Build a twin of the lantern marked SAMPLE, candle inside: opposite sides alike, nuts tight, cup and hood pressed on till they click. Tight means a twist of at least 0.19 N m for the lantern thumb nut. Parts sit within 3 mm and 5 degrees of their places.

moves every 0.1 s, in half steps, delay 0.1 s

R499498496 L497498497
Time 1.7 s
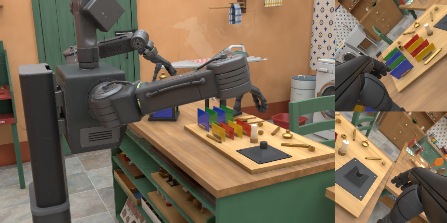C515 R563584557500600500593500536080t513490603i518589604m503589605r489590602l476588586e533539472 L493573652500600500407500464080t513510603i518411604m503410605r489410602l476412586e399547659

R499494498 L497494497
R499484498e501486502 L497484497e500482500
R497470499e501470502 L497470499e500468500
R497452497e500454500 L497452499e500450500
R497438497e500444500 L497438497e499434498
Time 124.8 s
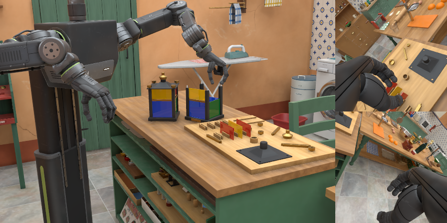C515 R450566489500600500598500482040t513513604i518566605m503566606r490566602l477568592e353529495 L545569615497600495400496491023t513479604i520442605m506443605r492466555l482467550e510504689

L502484499
hold
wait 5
L499500504
hold
hold
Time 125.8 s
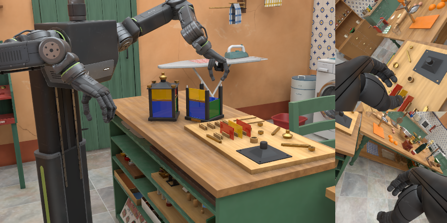C515 R451566489500600500598500482040t513513604i518566605m503566606r490566602l477568592e353529495 L546566614500600500400500493023t513479604i520442605m506443605r492466555l482467550e510497684

hold
L497520511500496500500m500501500
L498546521500492500500t500495499i500502500m500503499
L498584532500484500500t500499500m500501500
L498612539499478498500t500496499m500502499e523542486
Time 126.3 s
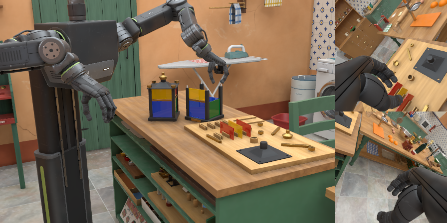C515 R450566489500600500598500482040t513513604i518566605m503566606r490566602l477568592e353529495 L546572617500600500401500489019t513476604i520444605m506445605r492466555l482467550e511500685

L496632541499474498500t500501500m500499500e528560483
L496642541499474498500e531574478
L496644541500472500500t500502501
L494642542500472500500e526584477
L492640540499472498500e521590481
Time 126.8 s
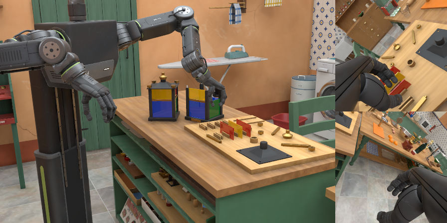C515 R451566489500600500598500482040t513513604i518566605m503566606r490566602l477568592e353529495 L545600625500600500404500471021t513477605i520444605m506444605r492466555l482467550e516514681

L489632539499472498500
L491614537499476498500
L491588530500482500500e503568491
L494554521500488500500
L495526512
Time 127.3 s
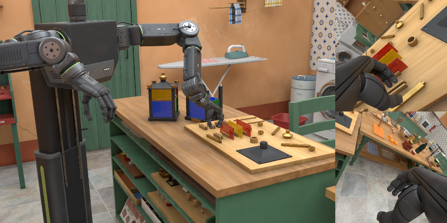C515 R451566489500600500598500482040t513513604i518566605m503566606r490566602l477568592e353529495 L544621631500600500410500457021t513478605i520444605m506444605r492466555l482467550e519527678

hold
hold
hold
L508508485t500502500i500497500m500498500
L516520470
L522532457t500502500
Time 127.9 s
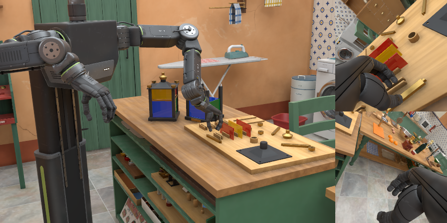C515 R451566489500600500598500482040t513513604i518566605m503566606r490566602l477568592e353529495 L544623631500600500411500455022t513478605i520444605m506443605r492466555l482467550e518530678

L521538455
L517544467
L509544482
L503532495
hold
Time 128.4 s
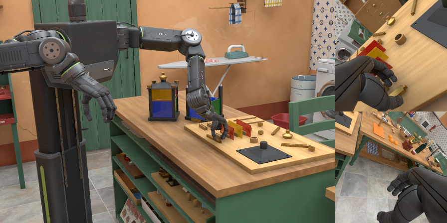C515 R451566489500600500598500482040t513513604i518566605m503566606r490566602l477568592e353529495 L548632624500600501411500455025t512480605i520441605m506442605r492466555l482467550e521537667

hold
Lt500496500i500502500m500502500
Lt500494500i500505500m500504500
Lt500494500m500504500
Lt500493499i500505500m500504500
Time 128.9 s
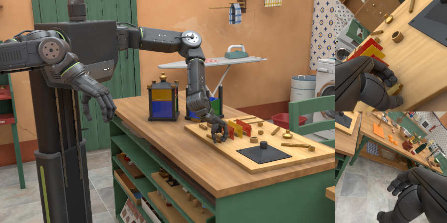C515 R450566489500600500598500482040t513513604i518566605m503566606r490566602l477568592e353529495 L548633624500600500411500455022t512479605i520443605m506444605r492466555l482467550e521537667

Lt500493499i500505500m500504500
Lt500493499i500505500m500504500
Li500505500m500504500
Lt500495500m500505500
Lt501498500i499502500m500501500
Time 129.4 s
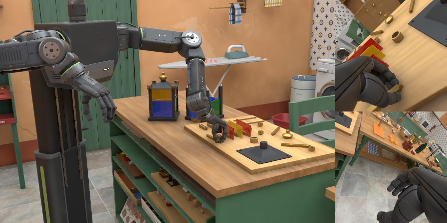C515 R451566489500600500598500482040t513513604i518566605m503566606r490566602l477568592e353529495 L548633624500600500411500455010t512472605i520450606m506449605r492466555l482467550e521537667

Lt501493498i499504499m499502499r500500499l500500499
Lt501488495i498506497m499504497r500500497l500500498
Lt502486495i499507497m499506497
Ll501500498
Lt502486496i499508498m500506498r500500498l501499498
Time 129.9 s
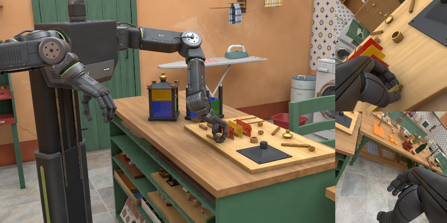C515 R451566489500600500598500482040t513513604i518566605m503566606r490566602l477568592e353529495 L548633624500600500411500455007t512471604i520451605m505450605r492466553l482467548e521537667

Lr500500498
L498500501r500500498l500500498
L497500499
L494502496t501486495i498508497r500500498l500500498
L489500491
L486500488
L483500487m500507497r500499498l500499499e503502482
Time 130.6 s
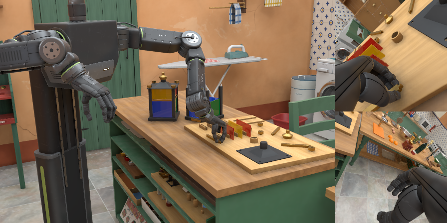C515 R451566489500600500598500482040t513513604i518566605m503566606r490566602l477568592e353529495 L547633622500600500411500455007t512470604i520451606m505450605r492466549l482466544e521538666

L484500490e502500487
Le501500491
Lt501493498i500504499m499504499
Lt501500500i500499500m499500500r500501501l500501501
L498500501t500501500m500499500
Lt500501500i499498500m500498500
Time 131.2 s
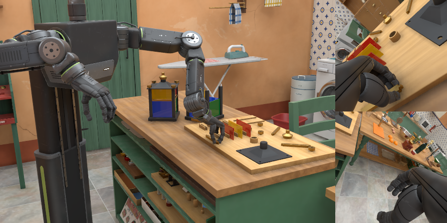C515 R451566489500600500598500482040t513513604i518566605m503566606r490566602l477568592e353529495 L545633621500600500411501455008t511471605i520451606m505449606r492466548l482466544e521537665

Lt500502500i500498500m500498500
Lt500503500i500497500m500497500
Lt501510500i500490500m500491500r500500502l500500501
Lt502510499i500490499m500492499l501501503
Lt502510500i500491499m500495500r500499504l500500503
Lt501504500i500497500m499500500r500500503l500500503
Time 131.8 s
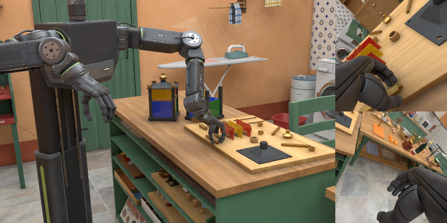C515 R451566489500600500598500482040t513513604i518566605m503566606r490566602l477568592e353529495 L545633621500600500411500455027t512480604i519441605m505440605r492466551l482467546e521537665

L499490503t500499500i500501500m500501500r500501503l500500502
L498474501t500497500i500503500m500502500r500500502
L494460508m500501500r500500502l500500501
L487454525
L477460541l500500501e492474547
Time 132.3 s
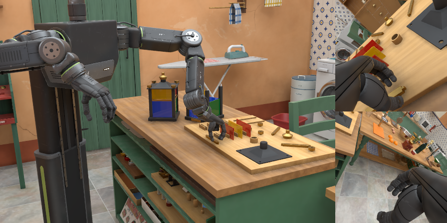C515 R451566489500600500598500482040t513513604i518566605m503566606r490566602l477568592e353529495 L545628622500600500411500455026t513480604i520441605m505441605r492466555l482467549e521535668

L474470550l501500501e489476552
L477482545e490484541
L484492530
hold
hold
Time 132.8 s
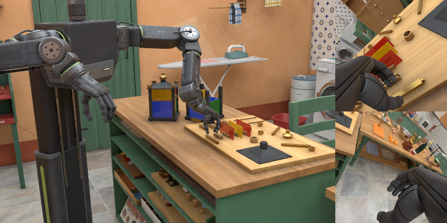C515 R451566489500600500598500482040t513513604i518566605m503566606r490566602l477568592e353529495 L541625629500600500411500455026t513480604i520441605m505441605r492466555l482467550e519532675

hold
hold
L501506504500506500500
L505514503500512500500
L506524504500516500500
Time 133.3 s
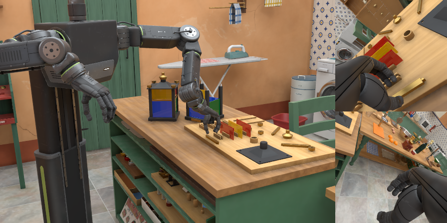C515 R451566489500600500598500482040t513513604i518566605m503566606r490566602l477568592e353529495 L541625629500600500410500456026t513480604i520441605m505441605r492466555l482467550e519532676

L508532504500518500500t500498500i500501500m500502500e494528508
L503540503i501500500m500501500e492540509
L501540502t500493499i500502500m500503499r500500499l500500499e490546509
L499530503t500501500i500500501m501500500r499500500l500501500
Lt500496499i500502500m500503499l500500499
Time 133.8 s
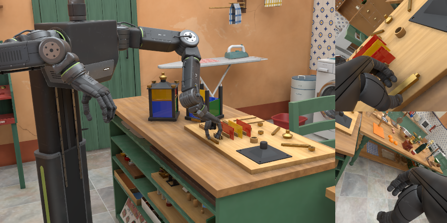C515 R451566489500600500598500482040t513513604i518566605m503566606r490566602l477568592e353529495 L542632629500600501407500464020t513476604i520442605m505444605r492466555l482467550e518537677

Lt500492498i500504499m500504499r500499498l500500498
Lr500500497
Lt501491498i499504499m500504499l501500498
Lt501493498i499504499r500500498l501500498
Lm500504499r500500498
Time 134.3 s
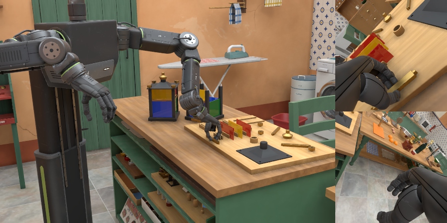C515 R451566489500600500598500482040t513513604i518566605m503566606r490566602l477568592e353529495 L542634630500600501406500465009t513470603i519447604m505448604r492467552l482467547e518539677

Lt500494498i500503500r500500498l500500498
Lm500505499r500500498l500500498
Lt500493498r500500498
Li500504499m499506498r500499498l500499498
Lt501492498
Lr500499499
Lr500499499l500499499
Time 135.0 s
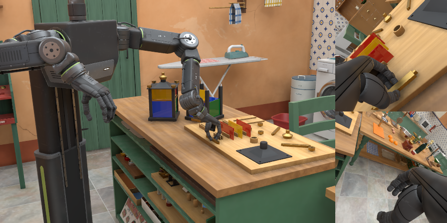C515 R451566489500600500598500482040t513513604i518566605m503566606r490566602l477568592e353529495 L542633630500600500406500465008t513469603i520448605m505449604r492466548l482466544e518539677

L498496501t501491497m500506498
L498492501
L501478502
L501458504t500491497i499504499r500499499
L501452504
L499464503
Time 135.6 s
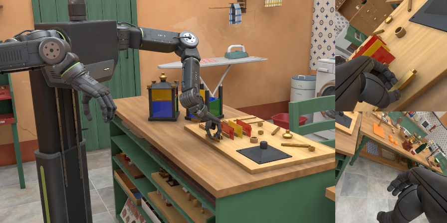C515 R451566489500600500598500482040t513513604i518566605m503566606r490566602l477568592e353529495 L543630630500600500406500465008t513469603i520448605m505449605r492465547l482465543e517537680

L499480503
hold
hold
hold
L509482527500502500500
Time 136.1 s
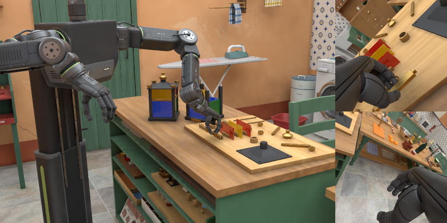C515 R451566489500600500598500482040t513513604i518566605m503566606r490566602l477568592e353529495 L543626630500600500406500465008t513469603i519448605m505449605r492464547l482465543e517536681

L520464555500504500500
L530442587500516500500
L535430610500528500500e412478639
L537420627499540498500
L532418639499544498500
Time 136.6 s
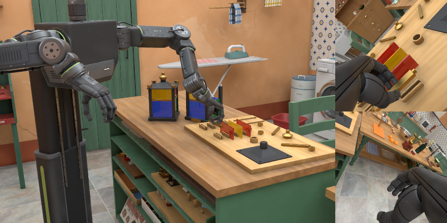C515 R451566489500600500598500482040t513513604i518566605m503566606r490566602l477568592e353529495 L548616646499600500403499477008t513469603i519448605m505449605r492464547l482465543e505531702

L524416646499548498500
L514420649499550498500
L506420649501550497500
L500422649501550497500
L493424649501550497500e378492545
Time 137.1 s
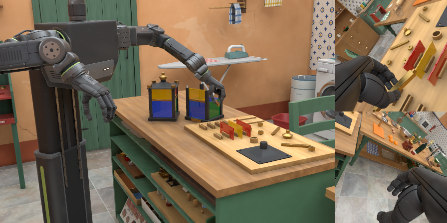C515 R451566489500600500598500482040t513513604i518566605m503566606r490566602l477568592e353529495 L552601672499600500400499507008t513469603i519448605m505449605r492464547l482465543e480530721

L488428651501550497500e395486534
Re499496498 L477432650501550497500e407494524
L466434650501550497500e419502516
L455440649499552498500e432520509
L447450647499552498500
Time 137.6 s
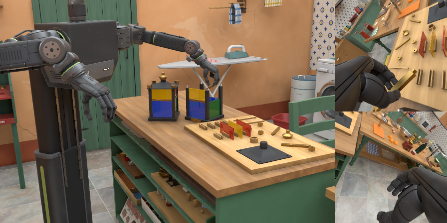C515 R451566489500600500598500482040t513513604i518566605m503566606r490566602l477568592e353529495 L548588703500600501408500540008t513469603i519448605m505449605r492464547l482465543e458528728

L435464645499552498500
L430480640500550500500
L428504624500542500500
L434524603501532502500
L454542567
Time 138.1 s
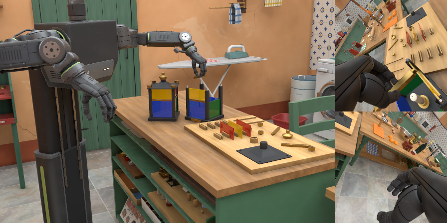C515 R451566489500600500598500482040t513513604i518566605m503566606r490566602l477568592e353529495 L535583731502600500426501567008t513469603i519448605m505450605r492464547l482465543e449534729

L475548533
L489538510
hold
L497508499
Lt499491497m500507497
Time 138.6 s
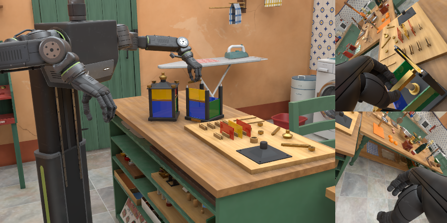C515 R451566489500600500598500482040t513513604i518566605m503566606r490566602l477568592e353529495 L531590738501600500430501571008t513469603i519448605m505450605r492464547l482465543e449537728

hold
hold
hold
hold
L499498496
hold
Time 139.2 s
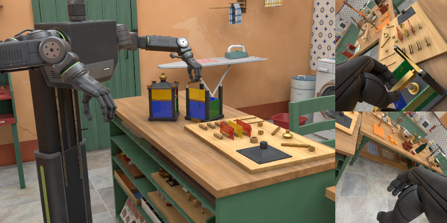C515 R451566489500600500598500482040t513513604i518566605m503566606r490566602l477568592e353529495 L531590738501600501430500571008t513470603i519449605m505450605r492464547l482465543e449537728

hold
hold
L499502498501500497500
L499508498503500497500
L499514498
L499516498
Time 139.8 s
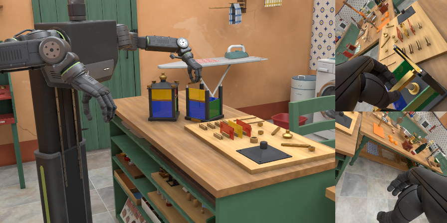C515 R451566489500600500598500482040t513513604i518566605m503566606r490566602l477568592e353529495 L531591737502600502430500571008t513470603i519449605m505450605r492464547l482465543e448537728

L499512498
hold
hold
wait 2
L498500501
L498502501
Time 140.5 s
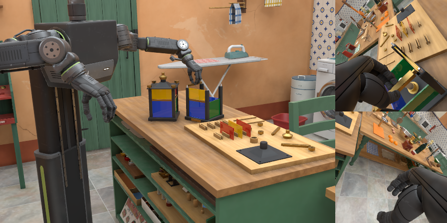C515 R451566489500600500598500482040t513513604i518566605m503566606r490566602l477568592e353529495 L531593737502600502430500571008t513470603i519449605m505450605r492464547l482465543e449538728

L498506501
L498508501
L500512500
L498512501
L498510501
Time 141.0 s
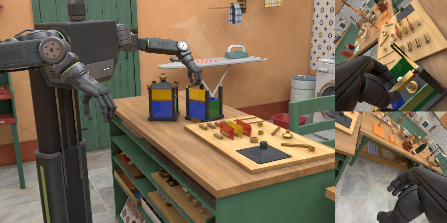C515 R451566489500600500598500482040t513513604i518566605m503566606r490566602l477568592e353529495 L531595737502600502430500571008t513470603i519449605m505450604r492464547l482465543e449538728

hold
hold
hold
hold
hold
L500486500
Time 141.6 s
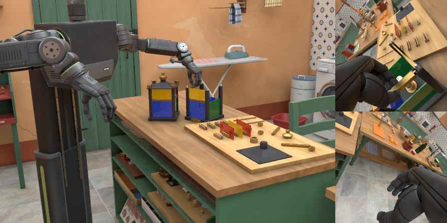C515 R451566489500600500598500482040t513513604i518566605m503566606r490566602l477568592e353529495 L531596737502600502430500571008t513470603i519449605m505450604r492464547l482465543e449539728

L500474500
L500474500
L499484498
hold
hold
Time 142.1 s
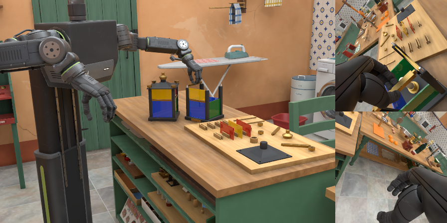C515 R451566489500600500598500482040t513513604i518566605m503566606r490566602l477568592e353529495 L531593737502600502430500571008t513470603i519449605m505450604r492464547l482465543e449538728

hold
L497500499498498501500
L496504499496498501500
L496506499
L496510499
L498512501
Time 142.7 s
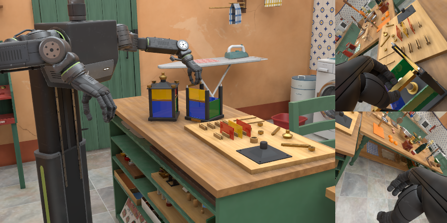C515 R451566489500600500598500482040t513513604i518566605m503566606r490566602l477568592e353529495 L531594737502600500429501571008t513470603i519449605m505450604r492464547l482465543e449538728

L498512501
hold
hold
L499500498
hold
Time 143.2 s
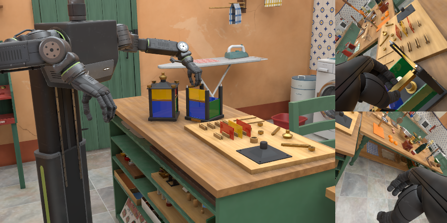C515 R451566489500600500598500482040t513513604i518566605m503566606r490566602l477568592e353529495 L531596737501600500429501571008t513470603i519449605m505450604r492464547l482465543e449539728

hold
Lt501490497
L498506501
L496520501
L496540501
L497558499
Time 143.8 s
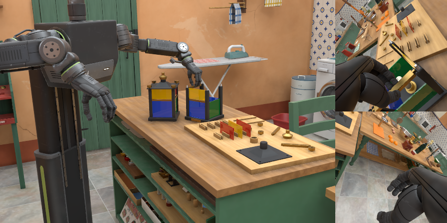C515 R451566489500600500598500482040t513513604i518566605m503566606r490566602l477568592e353529495 L531597737501600500429501571008t513470603i519449605m505450604r492464547l482465543e449539728

L497562499
L497552497
L497538499
L497528499
L497520499
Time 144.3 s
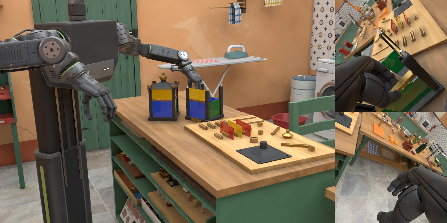C515 R451566489500600500598500482040t513513604i518566605m503566606r490566602l477568592e353529495 L531608737501600500429501571008t513470604i519449605m505450605r492464547l482465543e451543727

hold
hold
hold
hold
Lt500495499i500502500m500503499
L500498500t499500500i500500501m500501500
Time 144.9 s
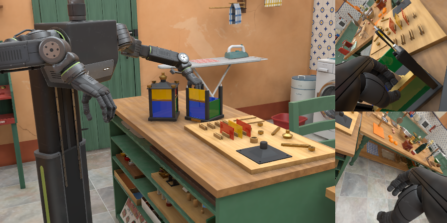C515 R451566489500600500598500482040t513513604i518566605m503566606r490566602l477568592e353529495 L531611737502600501429501571008t513470604i519449605m505450604r492464547l482465543e452545726

L498496501t500501500i500499500m500499500
L500490500t500501500i500498500m500498500
L503466495t500502500i500497500m500497500
L510436486t500502500i500497500m500497500
L527406466501496502500t500506500i500496500m500495500r500500502l500501503
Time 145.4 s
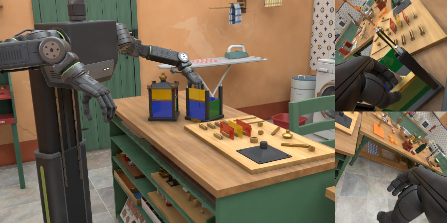C515 R451566489500600500598500482040t513513604i518566605m503566606r490566602l477568592e353529495 L531608737502600501429501571013t513472604i519446605m505447605r492464547l482465543e451543727

L545390444498490501500t500504500i500499500m500498500r500501503
L564400417498476501500t500504500i500498500m500497500r500502506l500501505
L575420394498464501500r500500504
L581450373500454500500t500502500r500500502e530460501
L579474361500448500500r500500502l500500501
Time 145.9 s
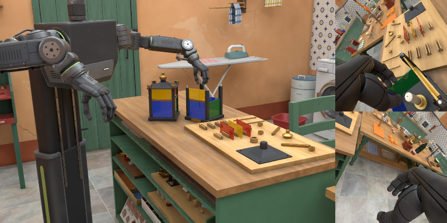C515 R451566489500600500598500482040t513513604i518566605m503566606r490566602l477568592e353529495 L542590723500600501420500560022t513478604i519443605m506443605r492465552l482466548e454533728

L572494353499446498500l500500501
L563508350497444497500
L553522344497444497500r500501502l501501502
L546532342497444497500
L536540344497444497500
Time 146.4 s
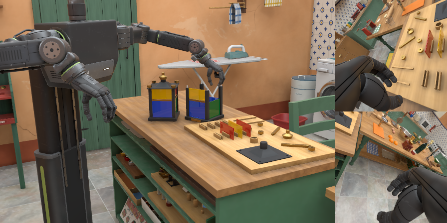C515 R451566489500600500598500482040t513513604i518566605m503566606r490566602l477568592e353529495 L555589697499600501404499529023t513479604i519443605m506443605r492466554l482467549e465527727

L526548347499444496500
L518556345499442496500
L511564345499444496500
L502570348499446496500
L494574357499450496500e628526381
